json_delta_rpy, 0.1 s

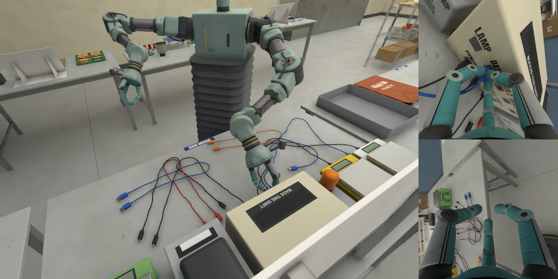R 502 -336 224, 74 0 -67, -67 0 -74, 27, tips 0 -21 146, 19 11 147, -18 11 147. L 712 373 112, 49 61 -62, 36 50 78, 6, tips 0 3 143, 13 -7 144, -13 -7 145. Base. Camera 1169 330 670, -72 -28 -63, -33 94 -4

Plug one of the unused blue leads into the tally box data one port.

{"left": {"position": {"x": -0.5, "y": -0.9, "z": -0.3}, "grip": 0.06}}
